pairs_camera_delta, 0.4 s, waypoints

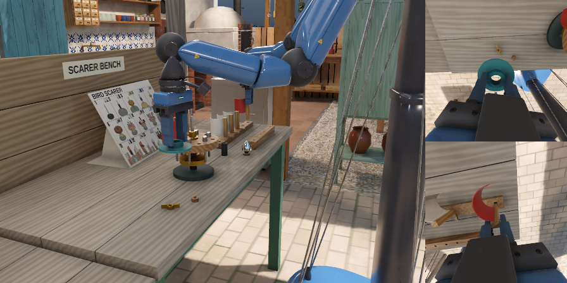R 182 -198 1906, 1 96 28, 39 -26 88, 19. L -95 -7 976, 2 96 27, 60 -23 77, 40. Base. Camera 464, -2 -96 -27

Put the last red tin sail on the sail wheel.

R: position x=-3 y=-46 z=-65 rotation rx=-0.6 ry=-24.4 rz=-7.4 grip=-11 | L: position x=+0 y=+0 z=+0 grip=-10 | base forward=+0 left=+0 turn_left=+0.0
